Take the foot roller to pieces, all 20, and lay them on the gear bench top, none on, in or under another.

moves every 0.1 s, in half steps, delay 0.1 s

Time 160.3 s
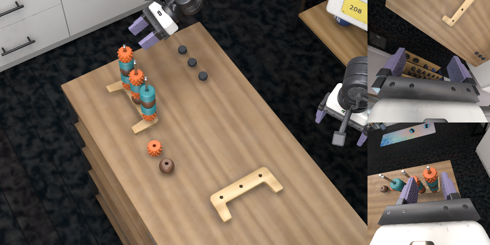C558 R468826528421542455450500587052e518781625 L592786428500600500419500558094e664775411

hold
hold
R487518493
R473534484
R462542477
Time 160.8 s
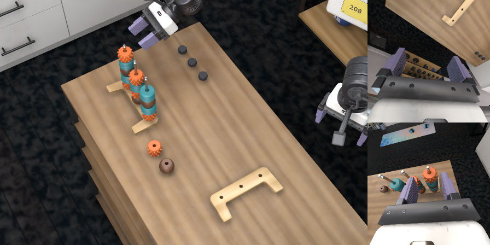C558 R467827527421542455451500587052e517781624 L592786428500600500419500558094e664775411

R458540474
R460530476
R467518483
R481508490
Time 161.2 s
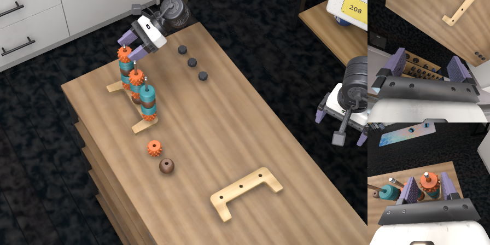C558 R459835522421542455450500587052e513785616 L592786428500600500419500558094e664775411

hold
hold
R500500500500500500476
R500500500
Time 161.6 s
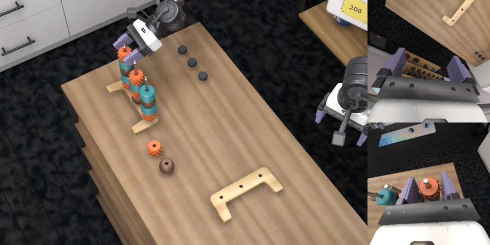C558 R457836521421542455450500587052e512785615 L592786428500600500419500558094e664775411

hold
hold
hold
hold
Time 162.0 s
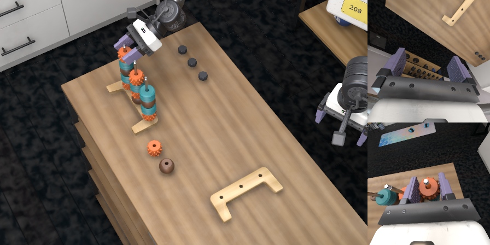C558 R457836521421542455450500587042e512785615 L592786428500600500419500558094e664775411

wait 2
R500472500
R500440500
R500410500
R500398498
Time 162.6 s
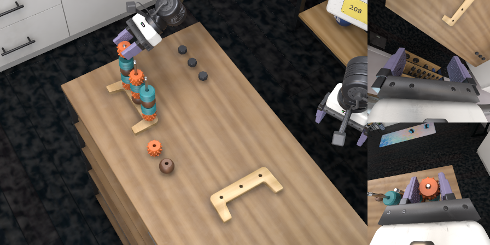C558 R457828521421542455451500587042e513784616 L592786428500600500419500558094e664775411

R505408484
R511432463
R520470431
R528506408e461510422
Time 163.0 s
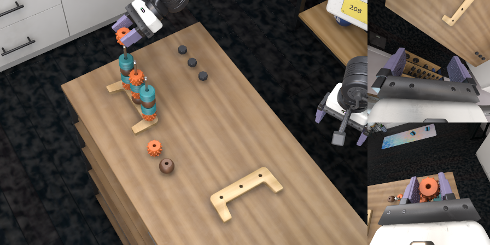C558 R458811516421542455450500587042e513782617 L592786428500600500419500558094e664775411

R533526397e458514406
R535528395e463512400
R535528395
R533528397
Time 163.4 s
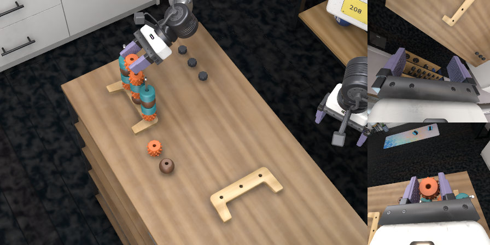C558 R465816494421542455451500587042e505785599 L592786428500600500419500558094e664775411

R533530395500498500500
R535532397
R537536401
R541542403
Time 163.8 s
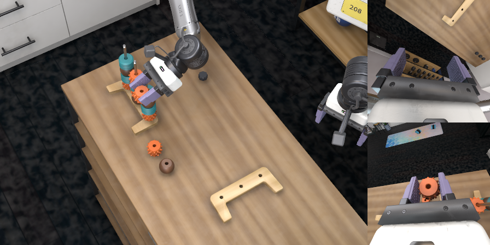C558 R472822472421542455450500587042e501789576 L592786428500600500419500558094e664775411

R542552407
R544560415
R545568424e519534417
R548574430498498500500
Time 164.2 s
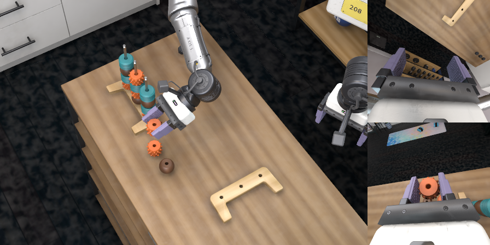C558 R481834454421542455450500587042e503797556 L592786428500600500419500558094e664775411

R548580434
R547584440500498500500
R545590448
R538594455
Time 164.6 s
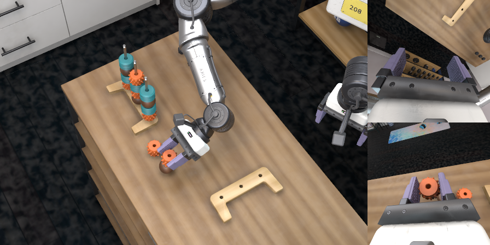C558 R490850440422542454449500586042e509806539 L592786428500600500419500558094e664775411

R527596468
R516590483
R505568494
R500542500
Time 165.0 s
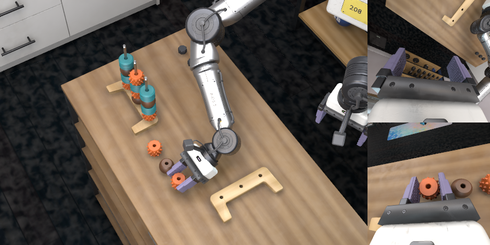C558 R495870434422542454449500586042e517817530 L592786428500600500419500558094e664775411

R500518502
R500506502
hold
hold
R498500500500500500514
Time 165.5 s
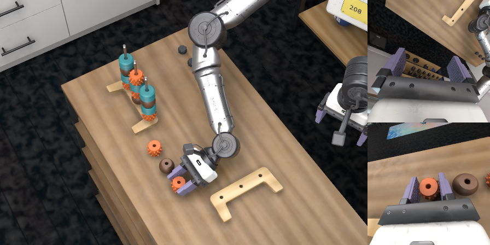C558 R495874434422542454449500586042e519820529 L592786428500600500419500558094e664775411

R498500500500500500511
hold
hold
hold
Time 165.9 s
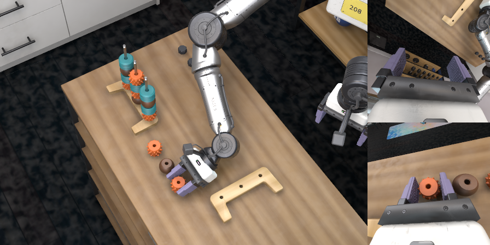C558 R495874434422542454449500586051e519820529 L592786428500600500419500558094e664775411

hold
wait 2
R508476505e490480503
R515448509
R516424522
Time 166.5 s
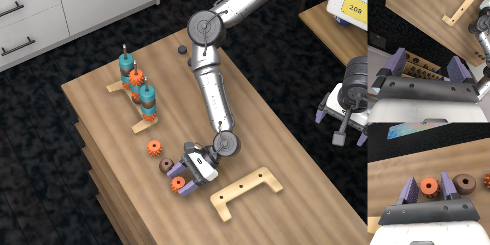C558 R496870435422542453449500586053e519819529 L592786428500600500419500558094e664775411

R515418535
R505428563
R493444584
R485456597
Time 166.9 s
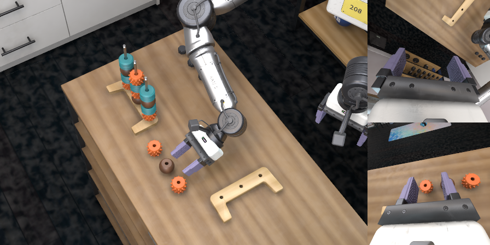C558 R499855444422542453449500586053e511811537 L592786427500600500419500558094e664775411

R483458599500502500500
R483460599
R483460599
R483460599500502500500
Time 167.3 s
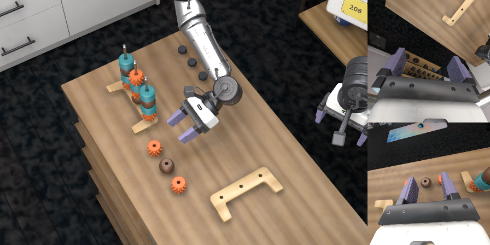C558 R496846465422542454449500586053e504805557 L592786428500600500419500558094e664775411

R483458601
R485458599
R483460599
R478466590500502500500
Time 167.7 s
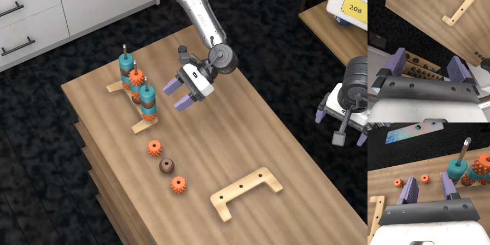C558 R493838486422542454450500586053e502798578 L592786428500600500419500558094e664775411

R473472578
R468488545
R467502515
R478506498
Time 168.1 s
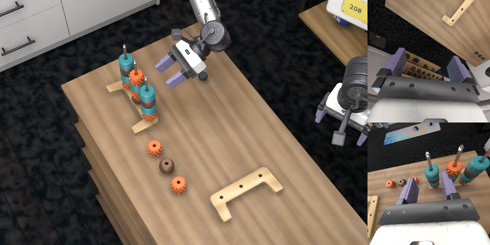C558 R487834499421542455450500587053e505792596 L592786428500600500419500558094e664775411

R490502497
hold
hold
hold
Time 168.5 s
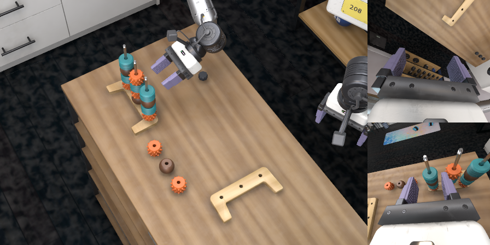C558 R485834499421542455450500587053e505792596 L592786428500600500419500558094e664775411

hold
hold
R487518493
R473534486e496508480
R462542479e494510471
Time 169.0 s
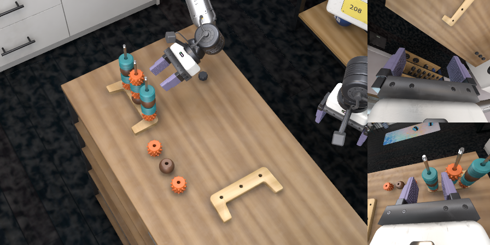C558 R483837498421542455451500587053e505792596 L592786428500600500419500558094e664775411

R458536476
R460530478502500500500
R468520481
R481508488
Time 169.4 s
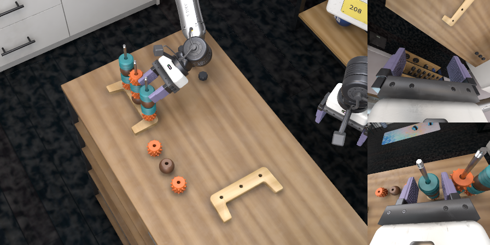C558 R474844493421542455451500587053e504795590 L592786428500600500419500558094e664775411

R494502497
hold
R502500502500500500475
hold
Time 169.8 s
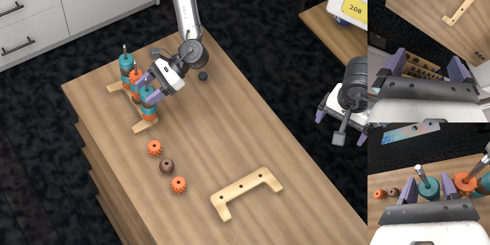C558 R473844492421542455451500587053e503795589 L592786428500600500419500558094e664775411

hold
hold
hold
hold
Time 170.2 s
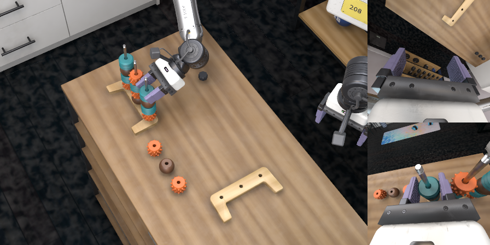C558 R473844492421542455451500587042e503795589 L592786428500600500419500558094e664775411

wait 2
R500474500
R500444500
R498414500
R500398498
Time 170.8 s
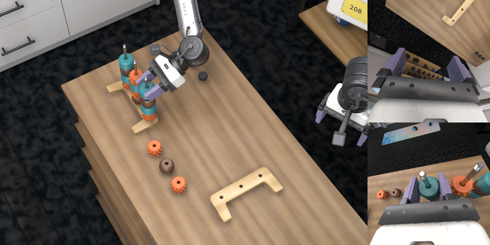C558 R473839492421542455451500587042e503793590 L592786428500600500419500558094e664775411

R500390500
R506396499
R524420498
R545454492e497486490
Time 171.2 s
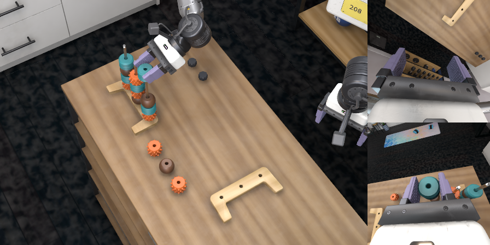C558 R473817492421542455451500587042e504787594 L592786428500600500419500558094e664775411

R552508480e492496473
R549552470e492518457
R537584465500498500500e492532453
R527596462
